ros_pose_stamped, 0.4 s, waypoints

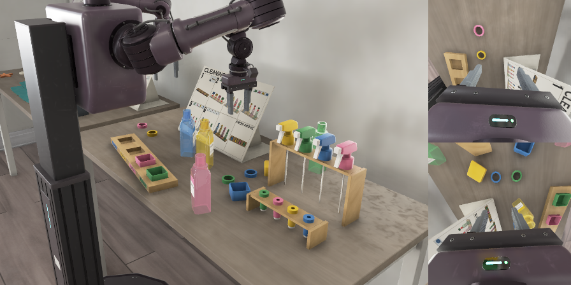R 454 -143 226, 1 1 -100, -99 13 -1, 53. L 476 345 238, 0 0 -100, 98 -17 0, 80. Base. Camera -434 -1137 679, 57 72 -40, 79 -62 0
right_pose: {position: {x: 0.4536, y: -0.1435, z: 0.2257}, orientation: {x: -0.660, y: 0.752, z: -0.001, w: 0.006}}
right_gripper: {position: 0.0534}
left_pose: {position: {x: 0.4757, y: 0.3449, z: 0.2379}, orientation: {x: 0.766, y: 0.643, z: 0.001, w: 0.001}}
left_gripper: {position: 0.0800}
base: {forward: 0.0000, left: 0.0000, turn_left: 0.000}

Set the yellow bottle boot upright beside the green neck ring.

right_pose: {position: {x: 0.4540, y: -0.1450, z: 0.2251}, orientation: {x: -0.660, y: 0.752, z: -0.001, w: 0.007}}
left_pose: {position: {x: 0.4760, y: 0.3434, z: 0.2379}, orientation: {x: 0.766, y: 0.643, z: 0.002, w: 0.001}}
base: {forward: -0.0449, left: -0.0445, turn_left: -0.001}
